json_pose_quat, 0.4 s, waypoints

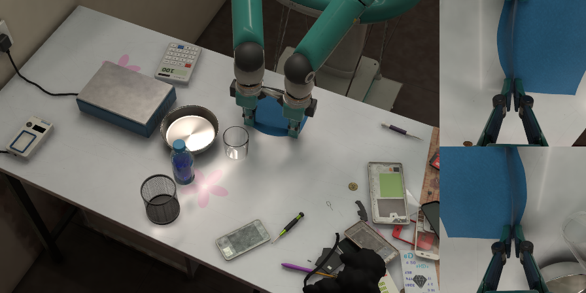R 621 -7 16, 0 0 -100, 99 10 0, 4. L 607 112 16, 0 0 -100, -99 -11 0, 3. Camera 1524 437 1302, -50 -30 -81, -46 89 -5
{"right": {"position": [0.621, -0.007, 0.016], "rotation": [0.001, -0.670, -0.742, -0.001], "gripper": 0.004}, "left": {"position": [0.607, 0.112, 0.016], "rotation": [0.001, 0.744, -0.668, 0.001], "gripper": 0.003}}

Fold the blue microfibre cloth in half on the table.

{"right": {"position": [0.622, -0.007, 0.018], "rotation": [-0.001, -0.670, -0.742, -0.006], "gripper": 0.000}, "left": {"position": [0.607, 0.112, 0.018], "rotation": [-0.001, 0.744, -0.668, 0.005], "gripper": 0.000}}
